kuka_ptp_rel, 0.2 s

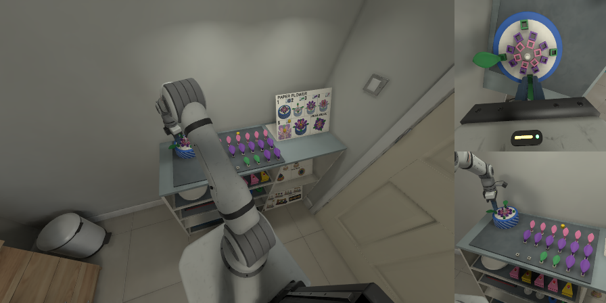R joints -3 45 80 -2 55 -96, 695 26 117, 0 -3 -100, -99 -17 0, 10. Torso joints 513. Camera -8 109 724, 58 -35 -73, -51 -86 0

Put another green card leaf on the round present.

PTP_REL {A1 1.40, A2 -2.82, A3 4.00, A4 -0.02, A5 -1.12, A6 4.80}
GRIP(9.9)
